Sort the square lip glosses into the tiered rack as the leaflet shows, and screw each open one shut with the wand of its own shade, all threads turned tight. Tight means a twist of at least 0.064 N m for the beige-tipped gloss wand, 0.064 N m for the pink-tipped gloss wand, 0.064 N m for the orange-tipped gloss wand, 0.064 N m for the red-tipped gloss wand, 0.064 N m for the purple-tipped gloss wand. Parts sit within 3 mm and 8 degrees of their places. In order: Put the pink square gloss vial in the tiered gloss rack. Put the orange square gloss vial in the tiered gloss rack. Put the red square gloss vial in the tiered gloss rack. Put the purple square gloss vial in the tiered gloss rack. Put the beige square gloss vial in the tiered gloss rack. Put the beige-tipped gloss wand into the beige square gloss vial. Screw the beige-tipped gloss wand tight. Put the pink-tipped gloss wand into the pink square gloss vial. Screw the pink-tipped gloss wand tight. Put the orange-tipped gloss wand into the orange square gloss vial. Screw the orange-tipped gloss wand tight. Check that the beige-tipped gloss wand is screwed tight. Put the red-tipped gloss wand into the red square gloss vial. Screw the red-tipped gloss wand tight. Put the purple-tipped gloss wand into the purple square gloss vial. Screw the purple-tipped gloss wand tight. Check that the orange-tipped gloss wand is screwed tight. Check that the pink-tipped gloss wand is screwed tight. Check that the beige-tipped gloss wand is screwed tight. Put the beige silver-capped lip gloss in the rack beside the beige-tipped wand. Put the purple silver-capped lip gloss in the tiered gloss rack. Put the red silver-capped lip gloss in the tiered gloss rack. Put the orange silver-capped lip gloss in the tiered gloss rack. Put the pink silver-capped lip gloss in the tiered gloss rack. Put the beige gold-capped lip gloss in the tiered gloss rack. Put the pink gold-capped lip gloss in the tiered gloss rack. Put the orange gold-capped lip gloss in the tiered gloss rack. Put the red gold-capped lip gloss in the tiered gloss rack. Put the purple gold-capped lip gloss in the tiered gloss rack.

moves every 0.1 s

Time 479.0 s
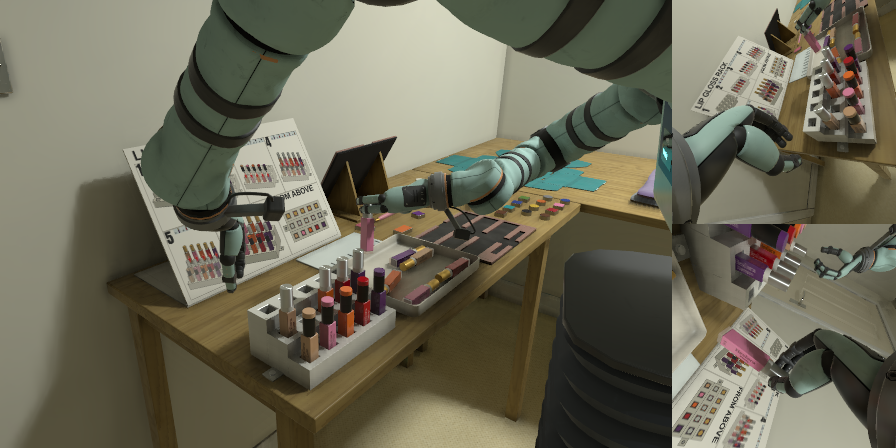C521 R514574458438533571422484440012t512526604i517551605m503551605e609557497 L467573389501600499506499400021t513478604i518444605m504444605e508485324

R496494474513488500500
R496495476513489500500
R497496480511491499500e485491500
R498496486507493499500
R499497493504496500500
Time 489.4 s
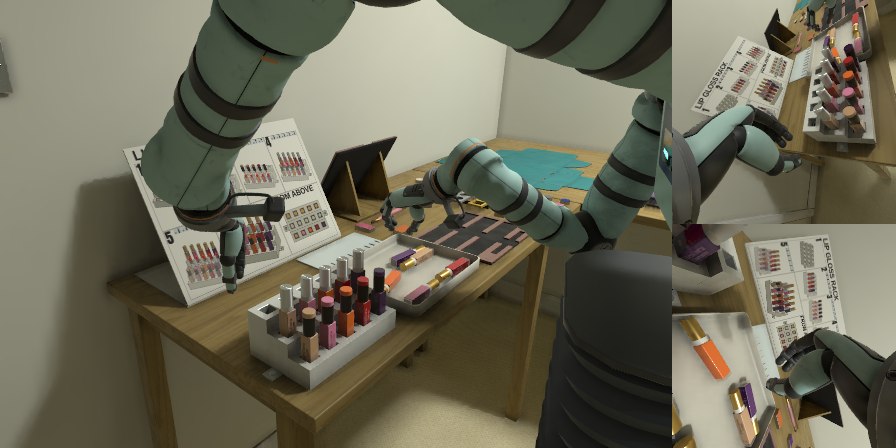C521 R531588467502590543409483539021t513523605i518557605m503556605e614587455 L467573389501600500506500400021t513478604i518444605m504444605e508485325

R508514515488514499500e500499502
R509515515488514499500e501499503
R509515515488513499500
R507515513489512499500e501501498
R506517510490511499500e501500503
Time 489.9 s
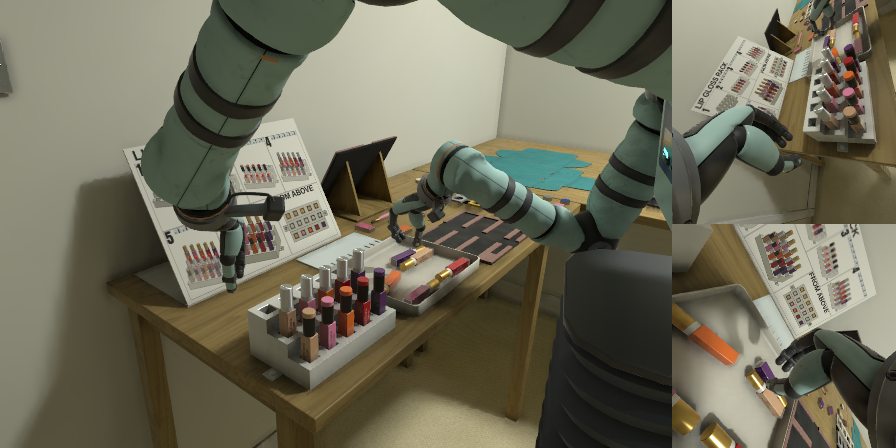C521 R535598475513597519423498563021t513523605i518557605m503556605e615587455 L467573389501600500506500400021t513478604i518444605m504444605e508485325

R504518507494506500500
R502517503
R501512500
R501507500
R501503500
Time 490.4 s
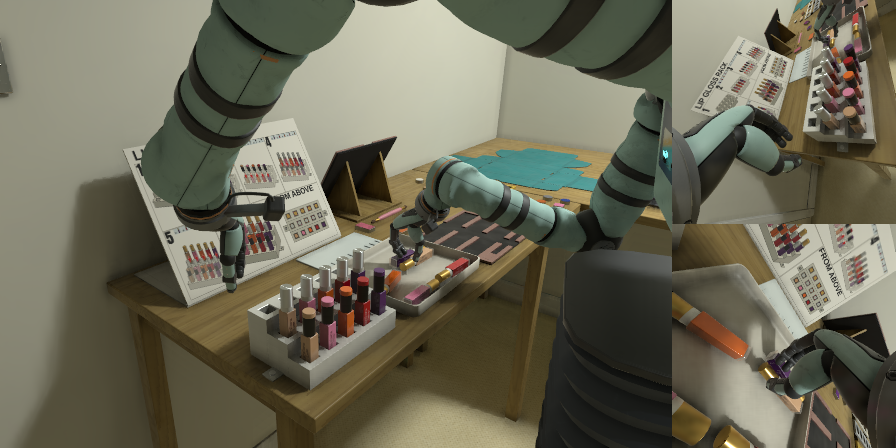C521 R536606476514598513426501567021t513523605i518557605m503556605e618587458 L467572389501600500506500400021t513478604i518444605m504444605e508485324

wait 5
R501498499
hold
hold
R501501500501501500500
R502502500
